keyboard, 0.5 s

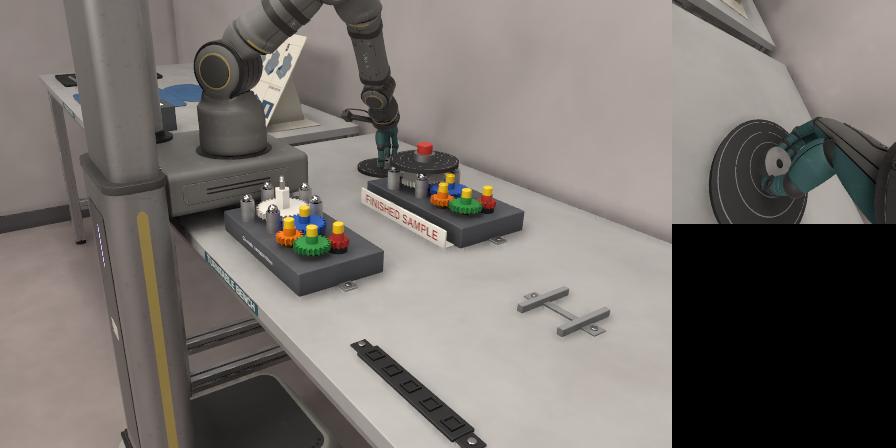R 122 436 1400, 0 100 0, 40 0 92, 35, tips 13 13 104, 17 61 105, 3 60 106. Base. Camera 457, 0 40 92, 100 0 0

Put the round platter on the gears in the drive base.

> a1 r29 x15
